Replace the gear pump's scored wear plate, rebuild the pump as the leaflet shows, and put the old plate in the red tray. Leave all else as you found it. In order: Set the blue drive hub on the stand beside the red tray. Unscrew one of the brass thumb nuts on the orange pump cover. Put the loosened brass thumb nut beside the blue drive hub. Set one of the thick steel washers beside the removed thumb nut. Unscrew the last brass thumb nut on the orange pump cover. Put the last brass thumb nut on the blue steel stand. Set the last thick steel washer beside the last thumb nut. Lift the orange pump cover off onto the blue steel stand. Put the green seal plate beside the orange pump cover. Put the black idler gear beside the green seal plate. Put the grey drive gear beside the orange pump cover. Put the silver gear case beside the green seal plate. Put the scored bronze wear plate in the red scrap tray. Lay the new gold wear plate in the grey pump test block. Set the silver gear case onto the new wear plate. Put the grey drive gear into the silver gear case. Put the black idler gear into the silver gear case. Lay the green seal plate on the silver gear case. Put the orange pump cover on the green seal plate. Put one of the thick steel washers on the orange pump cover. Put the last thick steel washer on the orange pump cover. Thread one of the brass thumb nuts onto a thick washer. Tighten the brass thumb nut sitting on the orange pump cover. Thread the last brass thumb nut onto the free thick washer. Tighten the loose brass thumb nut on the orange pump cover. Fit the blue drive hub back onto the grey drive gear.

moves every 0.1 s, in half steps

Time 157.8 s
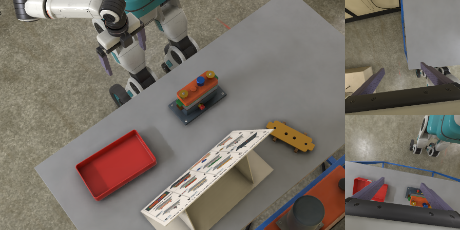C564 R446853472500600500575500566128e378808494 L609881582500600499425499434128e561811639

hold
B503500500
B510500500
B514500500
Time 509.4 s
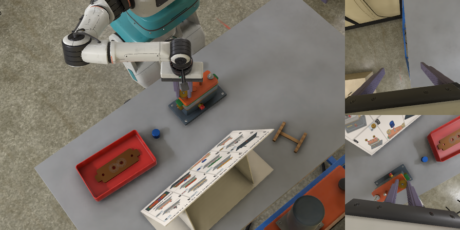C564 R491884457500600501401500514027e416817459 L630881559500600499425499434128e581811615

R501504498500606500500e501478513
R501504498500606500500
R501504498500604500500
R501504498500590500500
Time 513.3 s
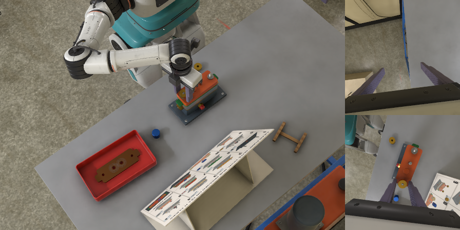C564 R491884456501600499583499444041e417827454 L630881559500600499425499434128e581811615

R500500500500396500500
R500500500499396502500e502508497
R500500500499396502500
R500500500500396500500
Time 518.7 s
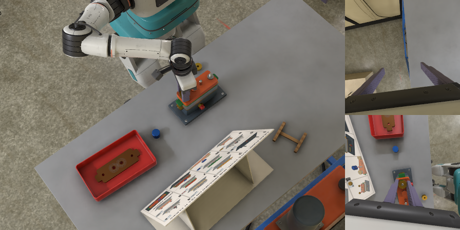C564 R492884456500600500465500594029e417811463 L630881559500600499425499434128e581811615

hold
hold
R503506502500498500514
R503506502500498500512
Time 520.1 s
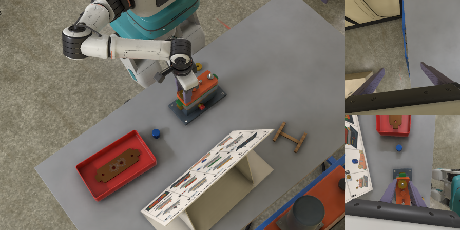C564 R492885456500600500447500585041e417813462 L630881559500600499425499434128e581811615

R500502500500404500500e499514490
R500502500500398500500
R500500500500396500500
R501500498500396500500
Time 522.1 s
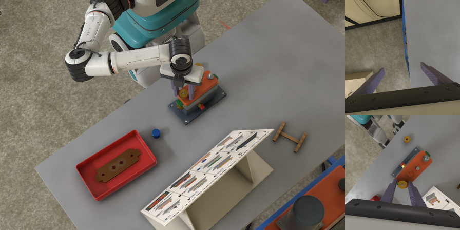C564 R491885456501600500598499481041e417829453 L630881559500600499425499434128e581811615

R500500500499398502500e504508498
R498500499499398502500
R500500500500396500500
R500500500500396500500e501508498
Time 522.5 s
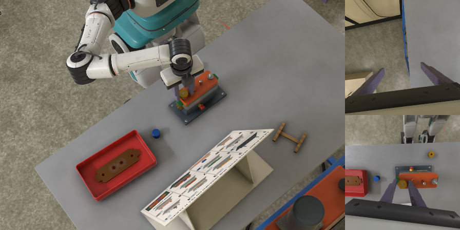C564 R492885455501600500583499556041e418832453 L630881559499600499425499434128e581811615

R500500500500400500500
R500500500500414500500
R500500500499430502500
R500500500499452502500
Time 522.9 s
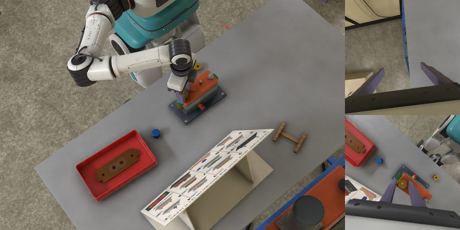C564 R492885456500600500530500595041e418834452 L630881559500600499425499434128e581811615

R502500501500472500500
hold
R498500499500498500500
hold
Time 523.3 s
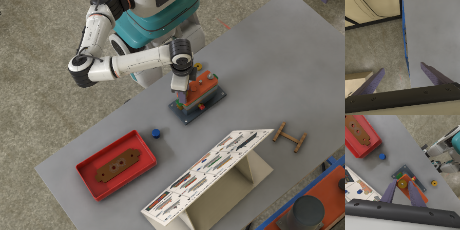C564 R492884456500600500518500598041e418834452 L630881559500600499425499434128e581811615

R500500500
R500500500500500500460
hold
hold
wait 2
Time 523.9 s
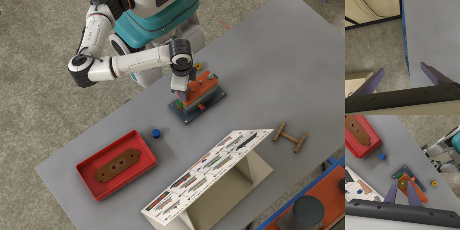C564 R492884456500600500518500598029e418834452 L630881559500600499425499434128e581811615

R500500500
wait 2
R500500500500522500500e499490502
R500500500500548500500
R500500500500574500500
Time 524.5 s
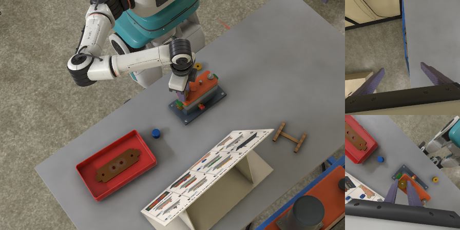C564 R492884456500600500535500594029e418833452 L630881559500600499425499434128e581811615

R500500500500594500500
R500500500500604500500e497486505
R500500500500606500500
R500500500500604500500
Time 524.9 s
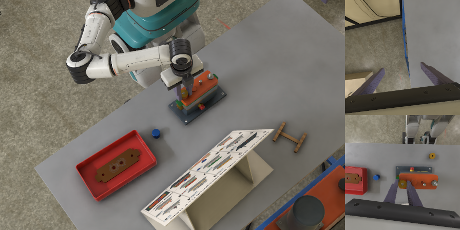C564 R491885455500600500590500543029e418831453 L630881559500600499425499434128e581811615

R502500501500604500500
R502500501500606500500e498486506
R502500501500606500500
R502502501500604500500
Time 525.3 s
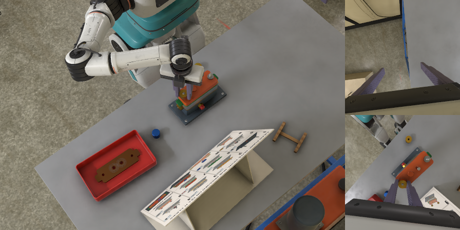C564 R491885455500600500594500465029e417829454 L630881559500600499425499434128e581811615

R502502501500604500500e498486503
R502502501500604500500
R502502501500604500500
R502502501500606500500e498486506
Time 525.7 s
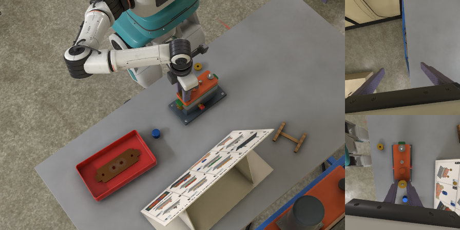C564 R491885456500600500540500408029e417826455 L630881559500600499425499434128e581811615

R502502501500606500500
R503502499500604500500
R503502499500604500500e500484507
R503502499500604500500
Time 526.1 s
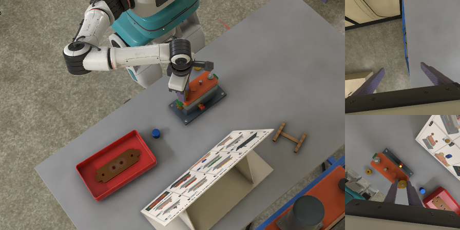C564 R491885456499600500461500408029e416823456 L630881559500600499425499434128e581811615

R503502499500606500500
R503502499500606500500
R503504499500604500500e501480510
R503502499500604500500
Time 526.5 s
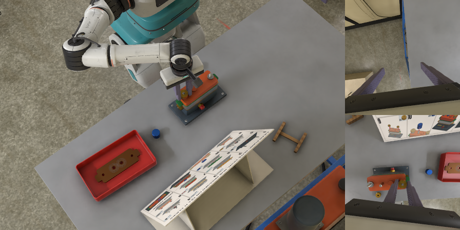C564 R491885457500600500407500464029e416819458 L630881559500600499425499434128e581811615

R503502499500606500500
R503504499500606500500
R503504499500604500500
R503504499500604500500e504478512
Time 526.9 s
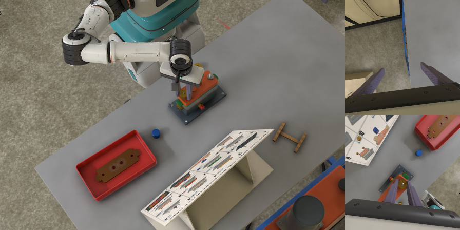C564 R492885456500600501410500543029e416816459 L630881559500600499425499434128e581811615

R503504499500602500500
R500504500500588500500
R500504500500570500500
R502504501500544500500
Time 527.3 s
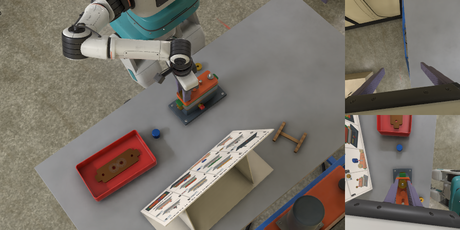C564 R492885456500600500456500590029e417812462 L630881559500600499425499434128e581811615

R502504501500524500500
hold
hold
R500504500500500500515
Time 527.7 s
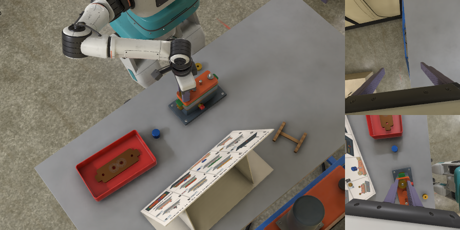C564 R492885456500600500467500594029e417812462 L630881559500600499425499434128e581811615

R500504500500500500512
hold
hold
hold
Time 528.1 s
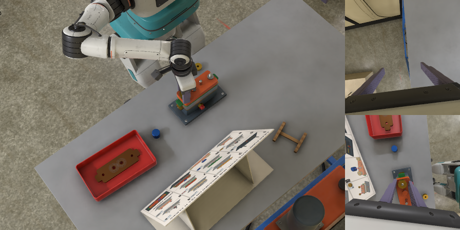C564 R492885456500600500467500594041e417812462 L630881559500600499425499434128e581811615

hold
hold
hold
R500500500500472500500
R500500500500440500500
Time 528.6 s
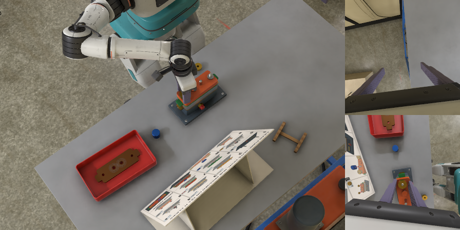C564 R492885456500600500459500591041e417812462 L630881559500600499425499434128e581811615

R500500500500418500500e502510494
R500500500500404500500
R500500500500398500500
R500500500500398500500
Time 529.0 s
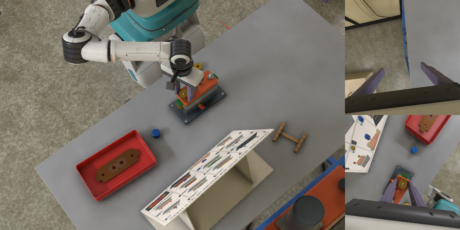C564 R492885457500600501410500543041e416816460 L630881559500600499425499434128e581811615

R498500499500398500500
R500500500500396500500e500512493
R500500500500396500500
R500500500498396499500
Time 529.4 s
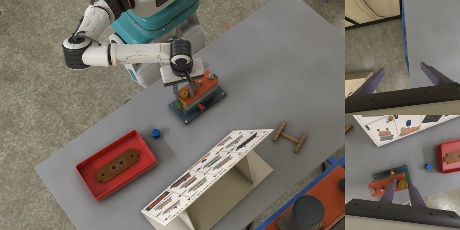C564 R491885457499600500406500465041e417819458 L630881559500600499425499434128e581811615

R500502500500398500500
R500500500500398500500e502512494
R500498500500396500500
R500498500500396500500
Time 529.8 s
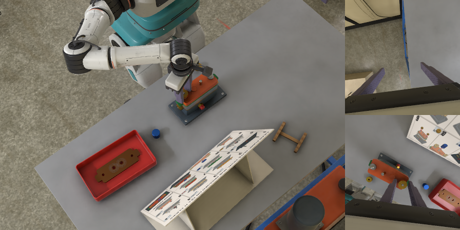C564 R491885456500600500459499409041e416823456 L630881559500600499425499434128e581811615

R501500498500398500500
R498502499500398500500e499510497
R500500500500396500500
R500498500500396500500
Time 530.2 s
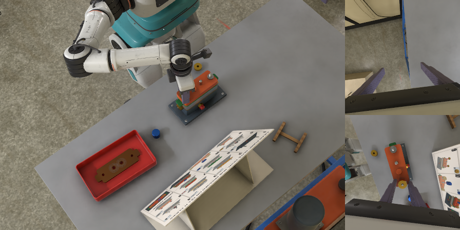C564 R491885456500600499537499407041e417826455 L630881559499600499425499434128e581811615

R500500500500396500500
R500500500500396500500e502508497
R500500500500396500500
R500500500500398500500
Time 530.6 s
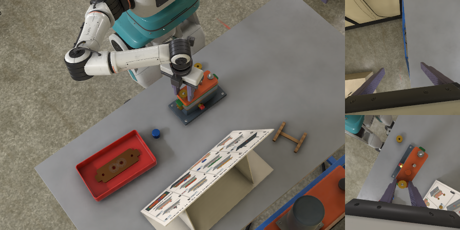C564 R491885456501600499592499462041e417829454 L630881559500600499425499434128e581811615

R500500500499398502500
R500500500499396502500e504506498
R502500501502396501500
R502500501500398500500
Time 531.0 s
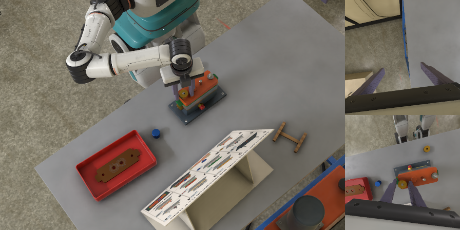C564 R492885456500600500592500539041e418831453 L630881559500600499425499434128e581811615

R500500500500396500500e502508497
R498500499500398500500
R500500500500414500500
R500500500500432500500
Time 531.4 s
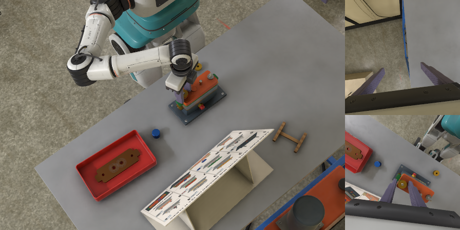C564 R492885456501600500542499591041e418834452 L630881559500600499425499434128e581811615

R501500498500454500500
R501500498500472500500
R500500500
hold
